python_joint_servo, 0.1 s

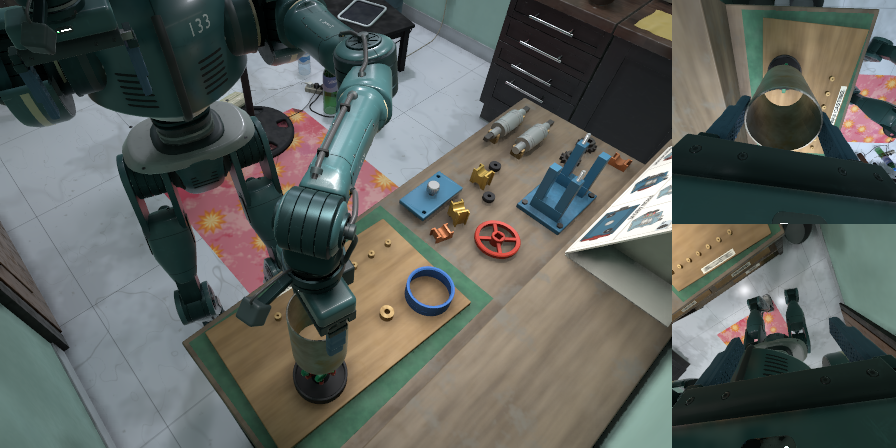R joints 136 37 -82 119 -40 101 -91, 246 -109 420, 0 0 -100, 0 -100 0, 110. L joints 101 6 -94 47 100 -95 -44, 591 54 249, 0 0 -100, -100 -8 0, 83. Torso joints 436. Base. Camera 842 -41 808, -54 26 -80, 43 90 1
right.servo_j([2.373, 0.650, -1.437, 2.071, -0.696, 1.757, -1.587])
right.gripper.move(0.110)
left.servo_j([1.762, 0.097, -1.643, 0.828, 1.747, -1.659, -0.760])
left.gripper.move(0.083)
torso.move(0.436)
base.move(0.000, 0.000, 0.000)

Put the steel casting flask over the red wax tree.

right.servo_j([2.373, 0.650, -1.437, 2.072, -0.697, 1.756, -1.586])
left.servo_j([1.730, 0.110, -1.649, 0.864, 1.731, -1.626, -0.740])
left.gripper.move(0.077)
